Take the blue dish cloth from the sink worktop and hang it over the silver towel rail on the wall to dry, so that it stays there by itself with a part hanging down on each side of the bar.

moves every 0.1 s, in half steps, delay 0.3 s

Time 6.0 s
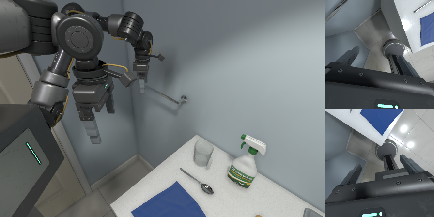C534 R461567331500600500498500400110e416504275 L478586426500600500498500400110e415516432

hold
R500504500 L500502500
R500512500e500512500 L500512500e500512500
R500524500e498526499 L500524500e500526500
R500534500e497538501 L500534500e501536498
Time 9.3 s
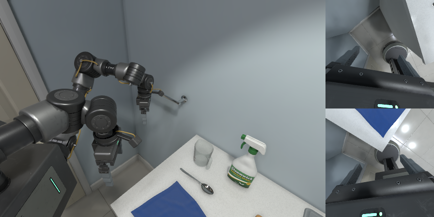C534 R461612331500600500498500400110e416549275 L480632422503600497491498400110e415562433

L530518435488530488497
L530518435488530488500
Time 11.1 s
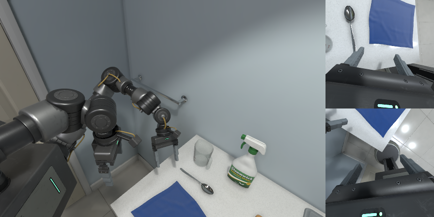C534 R461612331500600500498500400110e416549275 L509649358513584447408490462086e444580430

L527522437486528487500e549546476
L521536446490524489500e550564488
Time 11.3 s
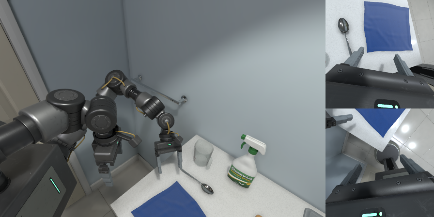C534 R462612331500600500498500400110e416549275 L512651351510580441404492473081e449583427

L516550461493518492500e546574495
L510556478495510496500
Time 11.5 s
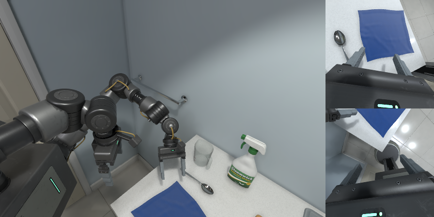C534 R461612331500600500498500400110e416549275 L515654344507577437401496484081e454587424

L503554493497504496500
L499544497
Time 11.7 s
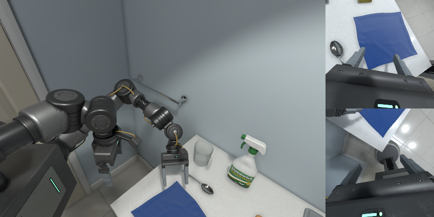C534 R462612331500600500498500400110e416549275 L517659339504575434400499492081e459595423

L498534499
L498518499
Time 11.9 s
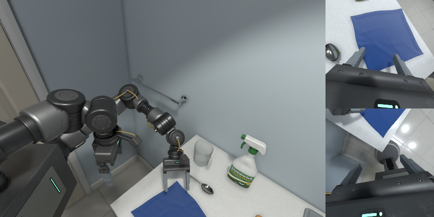C534 R462612331500600500498500400110e416549275 L517665338504574433400500494081e461599423

L500506500
hold
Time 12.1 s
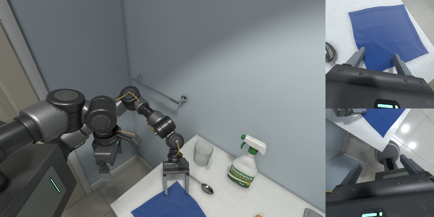C534 R461612331500600500498500400110e416549275 L517669338504574433400500494081e462601423

hold
L498502499
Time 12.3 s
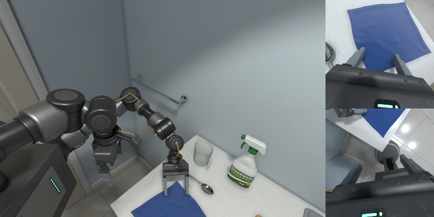C534 R462612331500600500498500400110e416549275 L517670338504574433400500494081e462602424

L500508500
L500514500
L500514500
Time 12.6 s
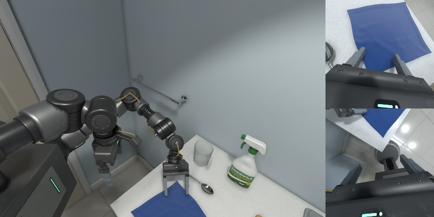C534 R461612331500600500498500400110e416549275 L517670338504574433400500494081e462602423

L500510500
L500506500
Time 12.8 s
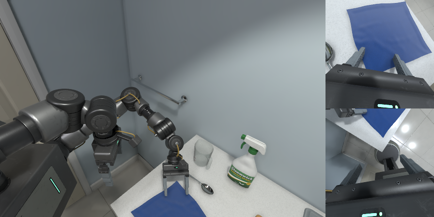C534 R461612331500600500498500400110e416549275 L517671338504574433400500494081e463602423

L500506500500500500497
L500508500
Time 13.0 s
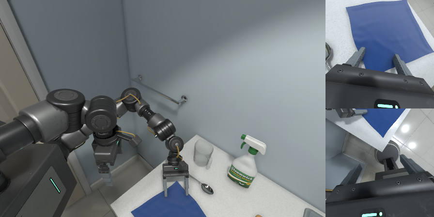C534 R462612331500600500498500400110e416549275 L517672338504574433400500494081e463603423

L500510500
hold
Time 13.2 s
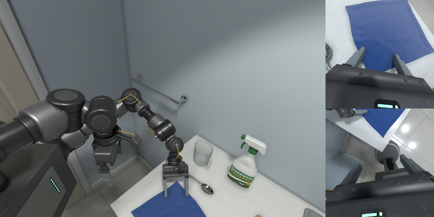C534 R461612331500600500498500400110e416549275 L517673338504574433400500494081e463603423

L500510500502500501490
L499510502
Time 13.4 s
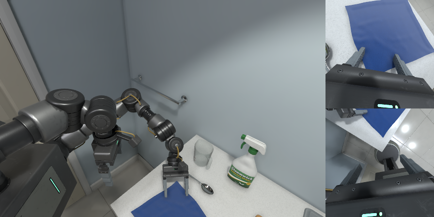C534 R461612331500600500498500400110e416549275 L517673338505574433400500494078e463603424

L498508504502500501490
L500508504
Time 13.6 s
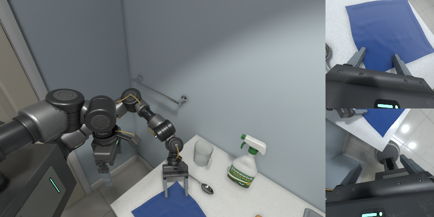C534 R461612331500600500498500400110e416549275 L517673338505574433400500494071e463604424

L500510504502500501490
L500508504502500501490
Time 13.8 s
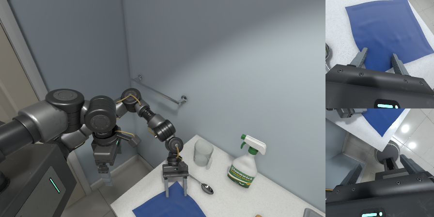C534 R461612331500600500498500400110e416549275 L517673338505574433400501494062e463603424

L500508504501500503490
L500508504501500503490
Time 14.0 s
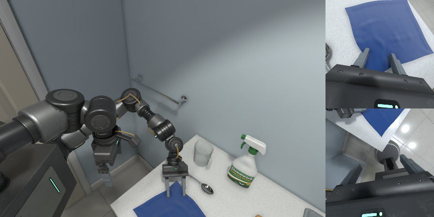C534 R461612331500600500498500400110e416549275 L517673339504574433400501494052e463603424

L500508504502498501490
L499510506502498501490
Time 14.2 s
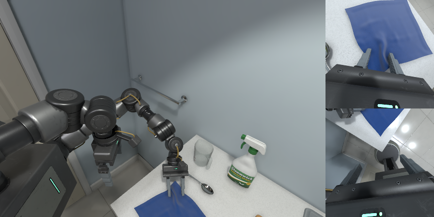C534 R461612331500600500498500400110e416549275 L517673339504574433400500494042e463603424

L500508504502500501490
L500508504502500501490
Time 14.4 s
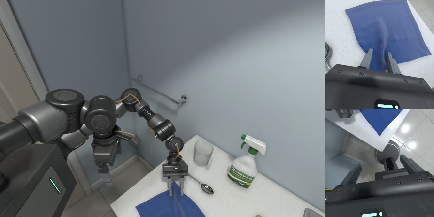C534 R461612331500600500498500400110e416549275 L517673339504574433400500494032e463603424

L500508504502500501490
L499508506502500501490
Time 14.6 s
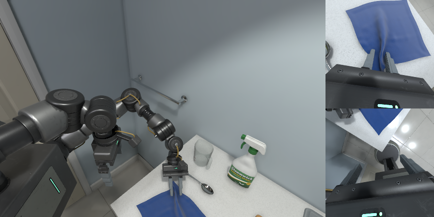C534 R461612331500600500498500400110e416549275 L517673340505574433400500494022e462603425

L500510504502500501495
L500508504
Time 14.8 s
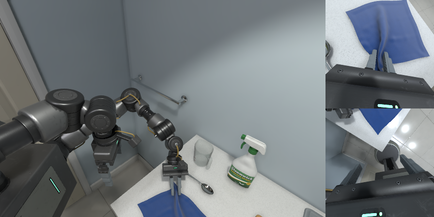C534 R461612331500600500498500400110e416549275 L517673340505574433400501494012e462603425

L500508504
hold
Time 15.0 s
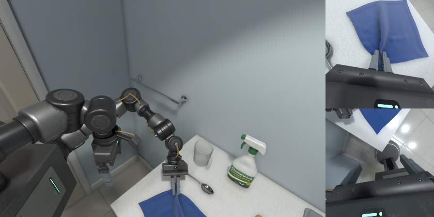C534 R461612331500600500498500400110e416549275 L517673340505574433400501494005e462603425

L500508504
L500508504501500503490
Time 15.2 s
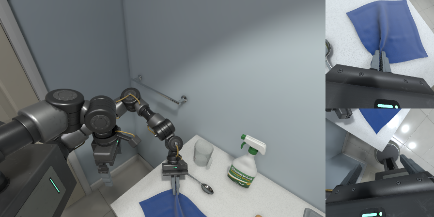C534 R461612331500600500498500400110e416549275 L517673340505574433400501494005e462603425

hold
hold
L498488508502496501500
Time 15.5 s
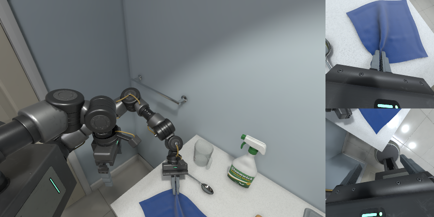C534 R461612331500600500498500400110e416549275 L517673341504574433400500494005e462603425

L496466514501492498500
L494436517499490497500
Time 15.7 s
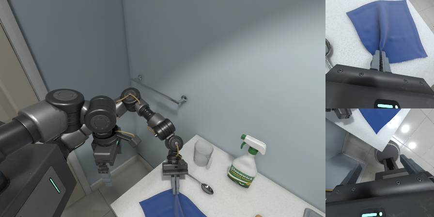C534 R461612331500600500498500400110e416549275 L517673341504574433400500494005e462604425

L491416520499490497500
L489402524499488497500
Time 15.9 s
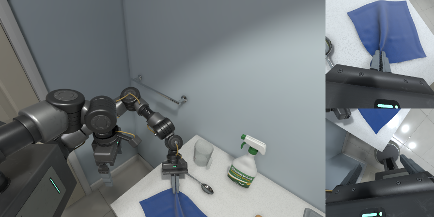C534 R462612331500600500498500400110e416549275 L516670342506574433400501491005e460601427

L488396525497484496500
L489394528497482496500
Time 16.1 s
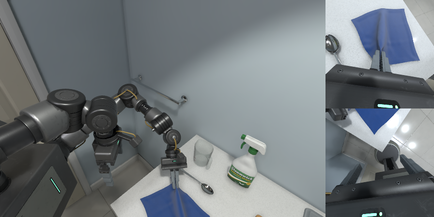C534 R462612331500600500498500400110e416549275 L516661344510573433401502487005e456597430

L489396533498480495500
L486396535496476494500e444466531
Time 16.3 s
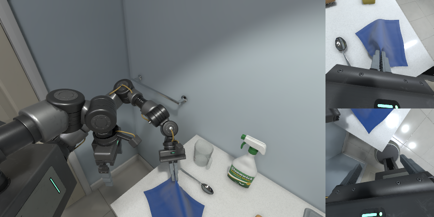C534 R462612331500600500498500400110e416549275 L514650347515573433402503482005e451592433

L485398537496472494500e443472533
L485398542497468492500
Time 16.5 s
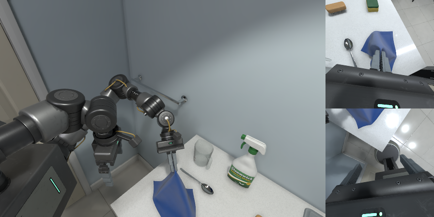C534 R462612331500600500498500400110e416549275 L513638351521572434403505474005e445587436

L483400545495466491500
L481402546495464491500
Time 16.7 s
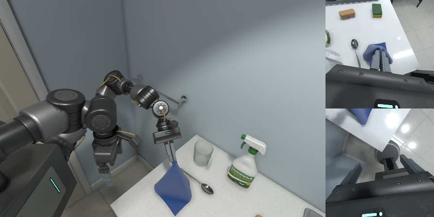C534 R462612331500600500498500400110e416549275 L511627355529570435407506465005e438584439

L481404551495464491500
L481410555496464489500
